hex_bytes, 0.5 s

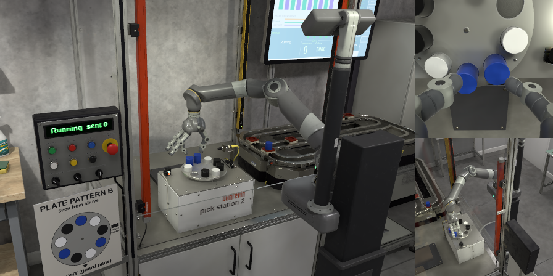R -46 767 1795, 1 100 0, -92 0 -39, 55, tips 0 -40 176, 30 124 157, 0 38 178, -30 124 157. Base. Camera 1833, 1 36 93, 100 -3 0

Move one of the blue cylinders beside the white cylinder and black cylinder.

8018F48127F67F1C51A30800800800800800800800800800800800800800800800
